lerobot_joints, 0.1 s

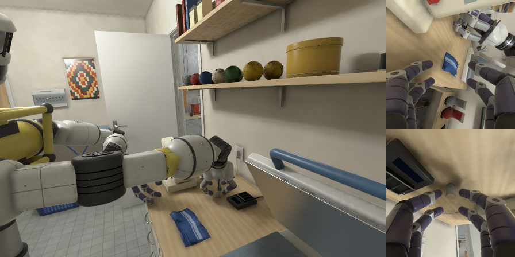R joints 89 -4 -100 37 -58 59 42, 939 170 49, 10 54 -84, -98 17 0, 46, tips 29 -36 235, 29 36 235, -29 36 235, -29 -35 234. L joints 57 58 -77 143 -164 55 60, 622 136 104, 72 -51 -47, 37 -30 88, 101, tips 29 63 234, 29 -64 235, -29 -63 235, -29 63 234. Torso joints 583. Camera 713 -764 592, 12 97 -21, 99 -13 -6
{"right_j1.pos": 89.0, "right_j2.pos": -3.9, "right_j3.pos": -100.4, "right_j4.pos": 36.8, "right_j5.pos": -58.4, "right_j6.pos": 58.7, "right_j7.pos": 42.1, "right_grip.pos": 23, "right_thumb_x.pos": 29.5, "right_thumb_y.pos": -36.1, "right_thumb_z.pos": 234.8, "right_index_x.pos": 29.5, "right_index_y.pos": 36.0, "right_index_z.pos": 234.6, "right_middle_x.pos": -29.5, "right_middle_y.pos": 36.0, "right_middle_z.pos": 234.5, "right_ring_x.pos": -29.5, "right_ring_y.pos": -35.3, "right_ring_z.pos": 234.3, "left_j1.pos": 57.4, "left_j2.pos": 57.9, "left_j3.pos": -77.2, "left_j4.pos": 142.6, "left_j5.pos": -163.8, "left_j6.pos": 55.4, "left_j7.pos": 60.4, "left_grip.pos": 50, "left_thumb_x.pos": 29.5, "left_thumb_y.pos": 63.2, "left_thumb_z.pos": 234.4, "left_index_x.pos": 29.5, "left_index_y.pos": -63.5, "left_index_z.pos": 234.9, "left_middle_x.pos": -29.5, "left_middle_y.pos": -63.1, "left_middle_z.pos": 234.7, "left_ring_x.pos": -29.5, "left_ring_y.pos": 63.2, "left_ring_z.pos": 234.4, "t1.pos": 582.5}

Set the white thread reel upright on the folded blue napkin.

{"right_j1.pos": 88.9, "right_j2.pos": -4.0, "right_j3.pos": -100.3, "right_j4.pos": 36.4, "right_j5.pos": -58.3, "right_j6.pos": 58.9, "right_j7.pos": 41.8, "right_grip.pos": 22, "right_thumb_x.pos": 29.5, "right_thumb_y.pos": -33.6, "right_thumb_z.pos": 234.8, "right_index_x.pos": 29.5, "right_index_y.pos": 33.5, "right_index_z.pos": 234.6, "right_middle_x.pos": -29.5, "right_middle_y.pos": 33.5, "right_middle_z.pos": 234.5, "right_ring_x.pos": -29.5, "right_ring_y.pos": -33.5, "right_ring_z.pos": 234.4, "left_j1.pos": 57.4, "left_j2.pos": 57.9, "left_j3.pos": -77.2, "left_j4.pos": 142.6, "left_j5.pos": -163.7, "left_j6.pos": 55.4, "left_j7.pos": 60.4, "left_grip.pos": 50, "left_thumb_x.pos": 29.5, "left_thumb_y.pos": 63.6, "left_thumb_z.pos": 234.3, "left_index_x.pos": 29.5, "left_index_y.pos": -64.0, "left_index_z.pos": 234.9, "left_middle_x.pos": -29.5, "left_middle_y.pos": -63.1, "left_middle_z.pos": 234.7, "left_ring_x.pos": -29.5, "left_ring_y.pos": 63.4, "left_ring_z.pos": 234.3, "t1.pos": 582.5}
